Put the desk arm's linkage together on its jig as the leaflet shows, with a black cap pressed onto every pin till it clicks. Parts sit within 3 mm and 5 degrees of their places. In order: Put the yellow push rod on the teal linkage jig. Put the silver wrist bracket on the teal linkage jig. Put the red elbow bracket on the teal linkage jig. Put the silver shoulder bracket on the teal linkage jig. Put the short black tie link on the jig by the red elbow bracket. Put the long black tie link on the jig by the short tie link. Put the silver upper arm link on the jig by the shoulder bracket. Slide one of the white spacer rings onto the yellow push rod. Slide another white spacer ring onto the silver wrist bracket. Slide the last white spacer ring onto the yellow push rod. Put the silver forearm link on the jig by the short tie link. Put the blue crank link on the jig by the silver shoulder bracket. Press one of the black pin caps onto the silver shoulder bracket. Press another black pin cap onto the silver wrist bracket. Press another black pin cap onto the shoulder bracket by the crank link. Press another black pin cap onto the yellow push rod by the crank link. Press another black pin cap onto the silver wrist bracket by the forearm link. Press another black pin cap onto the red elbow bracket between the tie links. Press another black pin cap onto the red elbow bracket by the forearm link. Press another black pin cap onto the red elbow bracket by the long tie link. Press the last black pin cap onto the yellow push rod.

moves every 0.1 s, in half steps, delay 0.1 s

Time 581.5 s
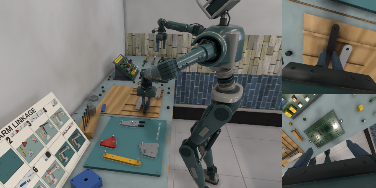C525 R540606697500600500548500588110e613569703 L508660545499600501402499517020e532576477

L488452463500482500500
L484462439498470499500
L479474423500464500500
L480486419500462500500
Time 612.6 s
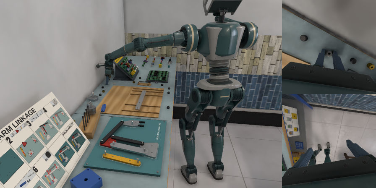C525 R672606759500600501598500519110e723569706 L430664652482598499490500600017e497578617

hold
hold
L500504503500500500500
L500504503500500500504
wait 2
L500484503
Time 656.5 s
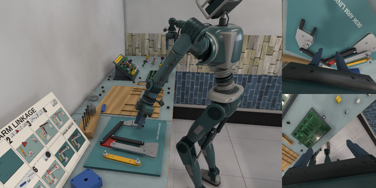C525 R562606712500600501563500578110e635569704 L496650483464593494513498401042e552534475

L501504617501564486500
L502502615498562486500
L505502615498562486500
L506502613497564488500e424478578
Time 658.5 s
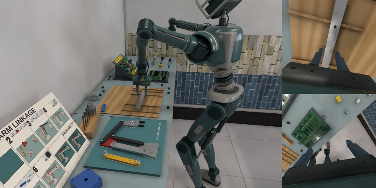C525 R562606712500600501563500578110e635569704 L500656575499600500401499517042e507541530

L500502500500500500500
hold
L500500500
hold
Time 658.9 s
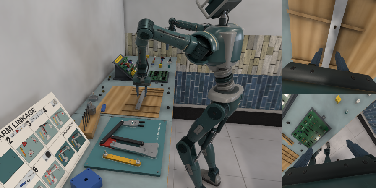C525 R562606712500600501563500578110e635569704 L500656575499600500401499517042e507541530

hold
L501500498
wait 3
L500508497
L499516494
L498520493
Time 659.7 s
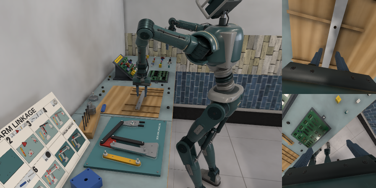C525 R562606712500600501563500578110e635569704 L501657574499600500401499516042e507542530

L498518493499498502478
L500512497
L500506500500500500500
hold
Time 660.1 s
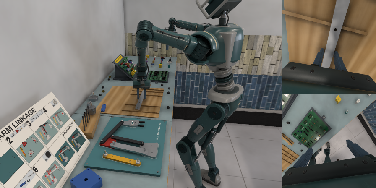C525 R562606712500600501563500578110e635569704 L500660573499600499401499516028e506543532

hold
L499478489
L494456472500502500500
L489452449500504500500
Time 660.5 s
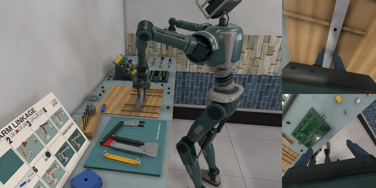C525 R562606712500600500563500578110e635569704 L500657572499600500401499516028e508541527

L485464428500504500500
L480478411498506499500
L477488402498506499500
L477494396498506499500e542506416
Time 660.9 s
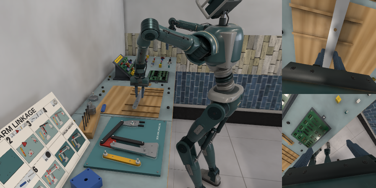C525 R562606712500600500563500578110e635569704 L496651556499600500402499520028e515540506

L478498394497508500500e543500432
L478498394497508500500e542496442
L476498393500506500500e540490455
L475498392500506500500e533486470
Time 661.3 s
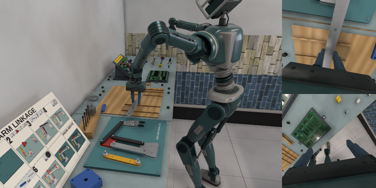C525 R562606712500600500563500578110e635569704 L492650534499600500403499526028e524539493

L478498392497506500500
L476498393497508500500
L476496393497508500500
L478498394500508500500
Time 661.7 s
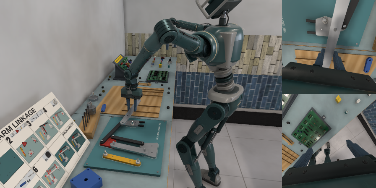C525 R562606712500600500563500578110e635569704 L486651511499600500405499531028e530538487

L478498394500506500500
L478498394498506499500
L478498397497508500500
L480500401499508502500
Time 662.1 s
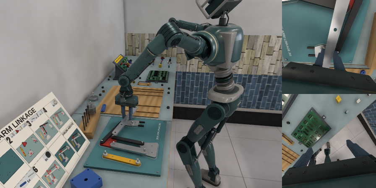C525 R562606712500600501563500578110e635569704 L481650489500600500407500536028e534542482

L481500404499508502500
L481504417
L486508433498504499500
L494506462
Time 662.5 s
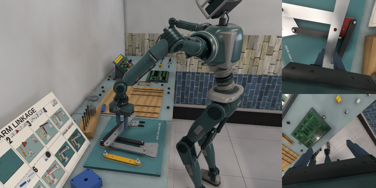C525 R562606712500600501563500578110e635569704 L477652468500600500408500540028e534549479

L498500486
hold
hold
L500504497499502502500
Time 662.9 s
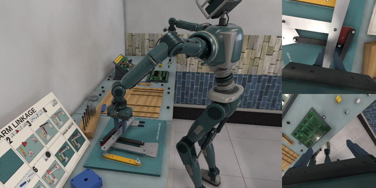C525 R562606712500600501563500578110e635569704 L477652466500600499409500541028e534549479

L502510494497502500500
L502514497497500500500
L500512500
L500514500
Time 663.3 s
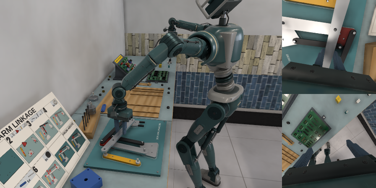C525 R562606712500600501563500578110e635569704 L477654466500600498409500541028e534550479

L500520500
L500526500
L500530500
L502526501
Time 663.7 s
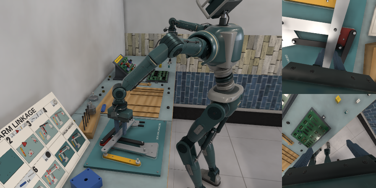C525 R563606712500600500563500578110e635569704 L477655465499600497409500541028e533551479

hold
hold
L502504501
L502492501
L502480501
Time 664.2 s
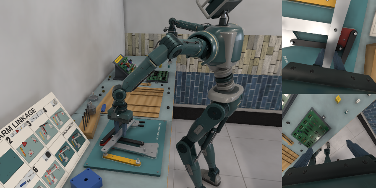C525 R562606712500600501563500578110e635569704 L477656465499600497409500541028e533551479

L500472503
L500480503
hold
hold
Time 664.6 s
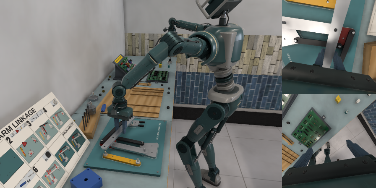C525 R562606712500600501563500578110e635569704 L477652466499600498409500541028e534549479

hold
L500508500499500502500
L498514499
L500512500497500500500
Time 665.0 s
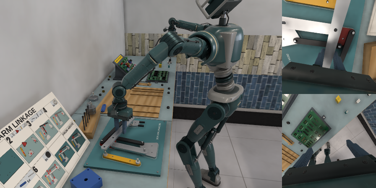C525 R562606712500600501563500578110e635569704 L477654466499600497409500541028e534550479

hold
L500498500
hold
hold
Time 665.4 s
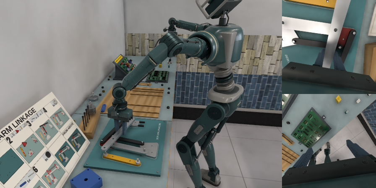C525 R562606712500600501563500578110e635569704 L477654466499600496409500541028e534550479

L500504500
L502510501
L503512500499500502500
L500512500
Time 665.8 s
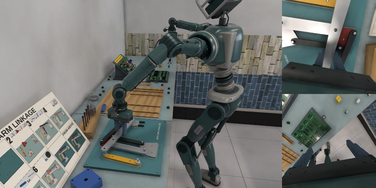C525 R562606712500600501563500578110e635569704 L477656466499600496409500541028e533551479

L500514500
L500516500
L500516497
L498512499
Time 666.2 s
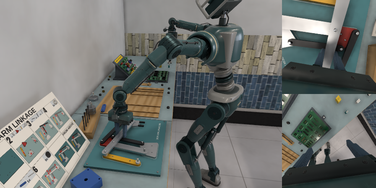C525 R562606712500600501563500578110e635569704 L477658466498600496409500541028e533553479

hold
L500514500
hold
hold
L500502500
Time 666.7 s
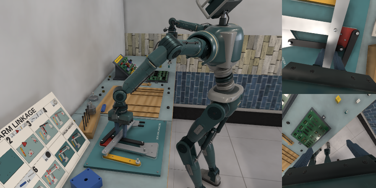C525 R562606712500600500563500578110e635569704 L477658466498600495409500541028e532553479

L500490500
L500478500
L500470500
L500478500
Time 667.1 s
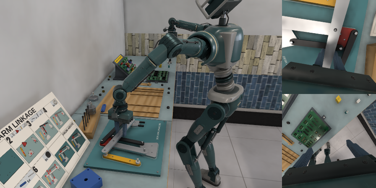C525 R562606712500600501563500578110e635569704 L477655466498600496409500541028e534550479

hold
hold
hold
L498506499497500500500
L498512499493500502500
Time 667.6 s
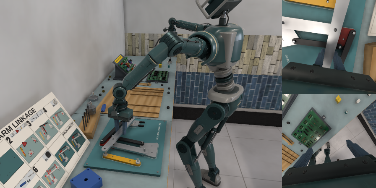C525 R562606712500600501563500578110e635569704 L477654466498600496409500541028e534549479

L498514499
L500512500
L500514500
L500520497
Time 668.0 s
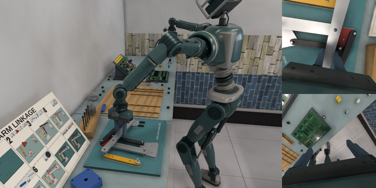C525 R562606712500600501563500578110e635569704 L477656466497600493409500541028e533551479

L500518497
L500512497
L500514497
hold
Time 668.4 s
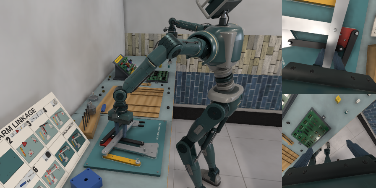C525 R563606712500600500563500578110e635569704 L477658466497600493409501541028e532552479

hold
L498502499
L500490497
L500478497
L498470499
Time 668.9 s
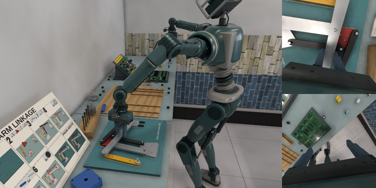C525 R562606712500600501563500578110e635569704 L477658466497600493409500541028e533550479

L498478499
hold
hold
hold
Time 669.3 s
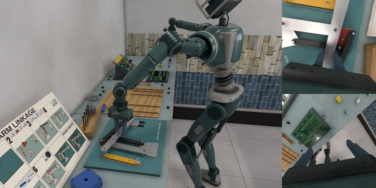C525 R562606712500600501563500578110e635569704 L477654465497600493409500541028e534549479

L500504500497500500500
L500510500496500502500
L500514500
L500512500499500502500
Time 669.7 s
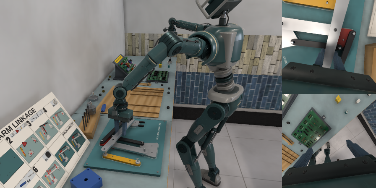C525 R562606712500600501563500578110e635569704 L477656466496600492409500541028e533549480

L501514498
L500518497
L500520497
L498512499
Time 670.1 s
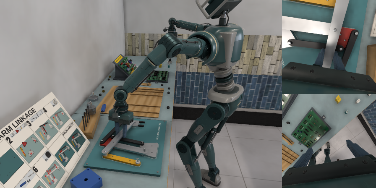C525 R562606712500600501563500578110e635569704 L477658466496600491409500541028e532551480

L498514499
hold
hold
L498502499
L498490499
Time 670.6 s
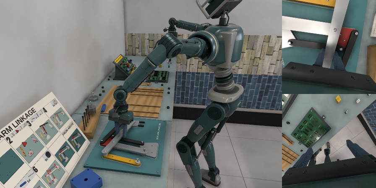C525 R562606712500600500563500578110e635569704 L477658466496599491409501541028e532551480

L498478499
L500470497
L500478497
L500492500
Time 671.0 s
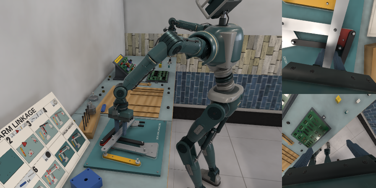C525 R562606712500600501563500578110e635569704 L477654465496600491409500541028e533548480

hold
hold
L500504500
L500510500497500500500
L500514500
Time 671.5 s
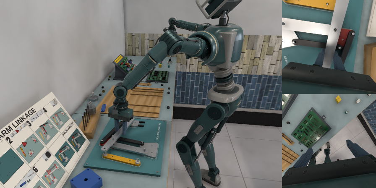C525 R562606712500600501563500578110e635569704 L477655465496600491409500541028e533549480

L499514502
L500514500
L500520497
L500518497
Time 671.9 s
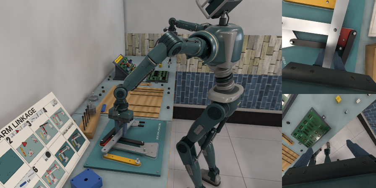C525 R562606712500600501563500578110e635569704 L477658466496599490409501541028e532551480

L500512497
L500514497
hold
hold
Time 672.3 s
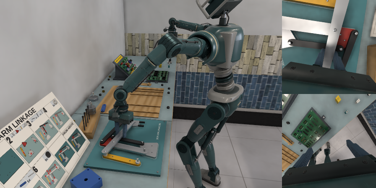C525 R562606712500600500563500578110e635569704 L477658466496599490409501541028e532551480

L498502499
L500490497
L500478497
L498470499
L498478499
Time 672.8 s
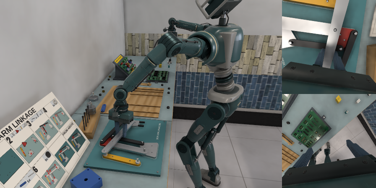C525 R562606712500600501563500578110e635569704 L477656466496599490409500541028e533548480

L500492500
hold
hold
L500504500499500502500
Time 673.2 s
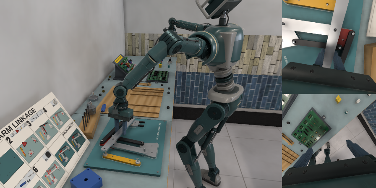C525 R562606712500600501563500578110e635569704 L477654465496599490409500541028e533548480

L500510500
L501514498
L501512498
L501514498
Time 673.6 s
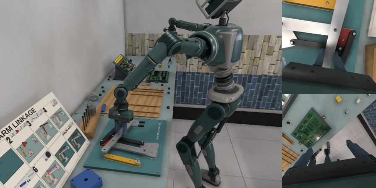C525 R562606712500600501563500578110e635569704 L477656466495599490409500541028e533549480

L500518497
L498516499
L498512499
L500514497
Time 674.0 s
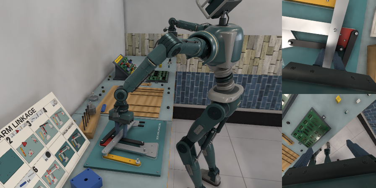C525 R563606712500600500563500578110e635569704 L477658466496599489409500541028e532551480

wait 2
L498506499
L498502499500500500515
L498500499500500500509
hold
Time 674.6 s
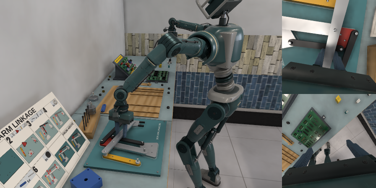C525 R562606712500600501563500578110e635569704 L477658465496599489409501541034e532551480

hold
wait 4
L502502501
hold
hold
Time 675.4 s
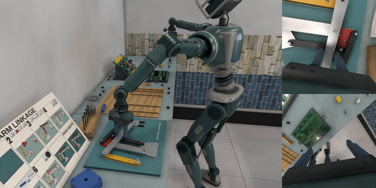C525 R562606712500600501563500578110e635569704 L477658465496599489409501541037e532550480

L497480508
L493460519502498501504
L479458544502492501500
L468472571503488500497
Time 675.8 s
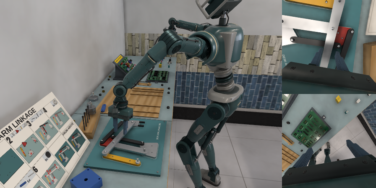C525 R562606712500600501563500578110e635569704 L475652470495599490408500539041e533547481

L460486588504486498500
L458494597504484498500
L456500603504484498500
L454502606504484498500
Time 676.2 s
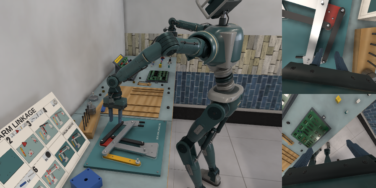C525 R562606712500600501563500578110e635569704 L466650491498600492404500528038e528553482

L453502603504484501500
Re499500502 L453500597504482501500e490660510
L453500597504482501500e480660543
L447500611504482501500
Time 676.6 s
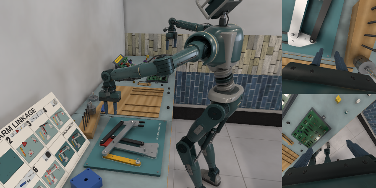C525 R562606711500600501563500578110e635569704 L456650512499600495401500516038e525583485

L450502611504482501500
L452504605504484501500
L455508597504486501500
L459518589503486502500
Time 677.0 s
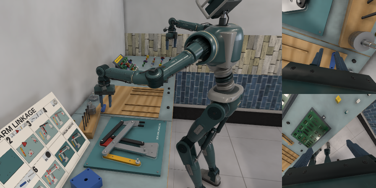C525 R562606712500600501563500578110e635568704 L446651534500600498400500503038e515597506

L468536571502490501500
L478544548502494501500
L487532523
hold
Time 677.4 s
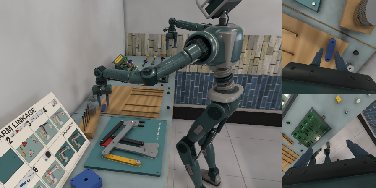C525 R562606712500600501563500578110e635568704 L441658546500600499400500498038e511600518

hold
hold
L500500500
hold
L500508500
